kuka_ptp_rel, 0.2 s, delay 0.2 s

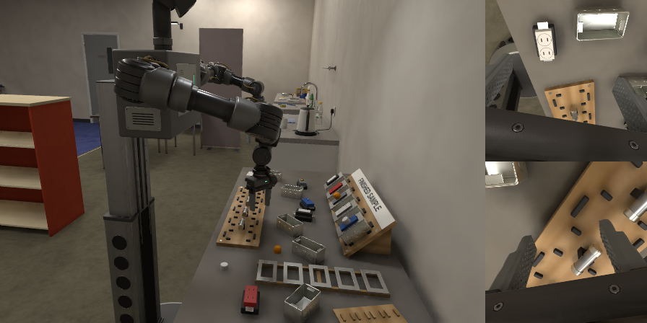R joints 74 -9 -111 83 -70 -14 43, 403 47 85, 0 0 -100, -65 -76 0, 70. L joints 61 93 -78 98 -67 8 -16, 333 610 212, 9 -18 -98, 92 -35 14, 110. Torso joints 929. Base. Camera 500 -1132 619, -14 95 -29, 99 15 2

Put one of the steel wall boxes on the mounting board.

R: PTP_REL {A1 -0.05, A2 0.00, A3 -0.04, A4 -0.08, A5 0.06, A6 -0.01, A7 -0.08}
L: PTP_REL {A1 18.80, A2 -3.11, A3 -18.50, A4 -0.79, A5 -1.20, A6 -0.42, A7 -10.29}
